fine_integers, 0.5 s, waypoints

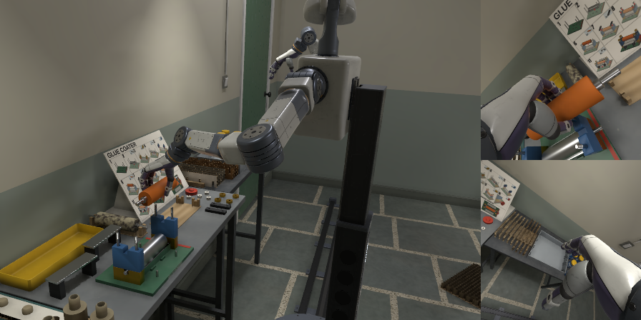R 341 -422 515, 0 0 -100, 100 0 0, 96, tips 15 -12 123, 21 106 124, 4 106 125, -13 107 122, -28 104 102. L 478 405 203, 6 3 -100, -100 -5 -6, 41, tips 15 -20 124, 21 -75 126, 4 -76 126, -12 -77 122, -27 -76 110. Base. Camera -241 1412 701, 37 -88 -30, -91 -40 4
34055,-42177,51531,-22217,-22209,-7,9600,1497,-1197,12308,2111,10566,12423,395,10619,12530,-1254,10669,12162,-2815,10436,10222,47765,40517,20271,-22279,21188,-339,4095,1503,-1966,12407,2055,-7548,12551,429,-7574,12576,-1219,-7652,12197,-2748,-7579,10951,0,0,0

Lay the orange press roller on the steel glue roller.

34018,-42247,51526,-22219,-22212,8,9600,1493,-1192,12310,2112,10562,12425,393,10616,12531,-1256,10666,12164,-2815,10434,10224,44289,51258,19791,-22294,21237,-276,2634,1554,-5195,11338,2055,-5747,12151,430,-6273,12176,-1219,-7152,12097,-2689,-7498,10943,1,-13,-2
